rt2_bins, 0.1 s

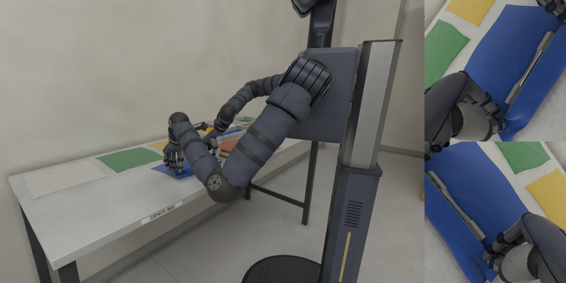R 449 -58 829, -17 0 -98, 98 4 -17, 0, tips 14 44 123, 24 47 125, 4 48 126, -10 43 56, -22 42 51. L 510 124 829, -13 11 -99, -74 65 17, 0, tips 13 -37 125, 19 -50 125, 3 -48 125, -13 -47 122, -28 -49 109. Base. Camera 31 875 1211, 39 -87 -29, -91 -41 0

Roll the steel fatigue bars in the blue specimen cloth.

0 128 128 128 128 128 128 255 128 128 128 128 128 128 128 128 128 128 128 128 128 128 128 128 127 128 128 128 128 255 128 128 128 128 128 128 128 128 128 128 128 128 128 128 128 128 128 128
